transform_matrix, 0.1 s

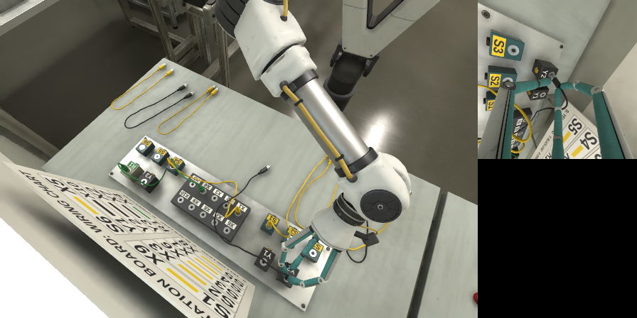R 714 45 96, 60 -16 -78, 76 -19 62, 17, tips 0 -22 200, 6 10 199, -7 7 199. Base. Camera 772 -46 688, -40 -22 -89, -45 89 -2
matrix: 0.253 0.759 0.600 0.714 0.967 -0.195 -0.162 0.045 -0.006 0.621 -0.784 0.096; gripper: 0.017; thumb: 0.000 -0.022 0.200; index: 0.006 0.010 0.199; middle: -0.007 0.007 0.199
base: 0.000 0.000 0.000

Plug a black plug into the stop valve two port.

matrix: 0.252 0.761 0.598 0.714 0.968 -0.194 -0.161 0.049 -0.006 0.619 -0.785 0.094; gripper: 0.001; index: -0.001 0.006 0.196; middle: 0.002 0.004 0.196
